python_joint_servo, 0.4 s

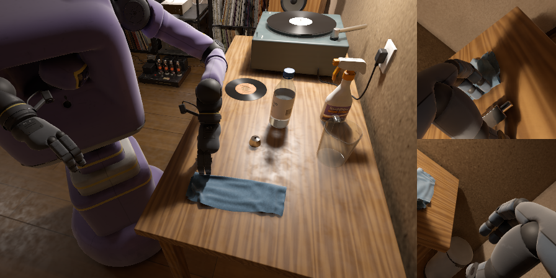R joints 81 28 -86 141 -162 92 -100, 417 -19 171, 30 15 -94, 85 40 34, 41, tips 17 12 106, 26 68 106, 7 68 106. L joints 13 55 -17 123 49 -61 8, 449 293 19, 0 0 -100, -87 49 0, 64, tips 17 -1 106, 26 -80 106, 7 -80 106. Torso joints 257. Camera 883 89 566, -65 33 -69, 48 87 -4
right.servo_j([1.409, 0.490, -1.504, 2.459, -2.820, 1.601, -1.747])
right.gripper.move(0.041)
right.move_thumb(0.017, 0.012, 0.106)
right.move_index(0.026, 0.068, 0.106)
right.move_middle(0.007, 0.068, 0.106)
left.servo_j([0.221, 0.966, -0.302, 2.139, 0.858, -1.064, 0.133])
left.gripper.move(0.064)
left.move_thumb(0.017, -0.001, 0.106)
left.move_index(0.026, -0.080, 0.106)
left.move_middle(0.007, -0.080, 0.106)
torso.move(0.257)

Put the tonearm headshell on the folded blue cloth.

right.move_index(0.026, 0.069, 0.106)
left.servo_j([0.219, 0.965, -0.303, 2.136, 0.856, -1.062, 0.132])
left.gripper.move(0.040)
left.move_thumb(0.017, -0.012, 0.106)
left.move_index(0.026, -0.067, 0.107)
left.move_middle(0.007, -0.067, 0.107)
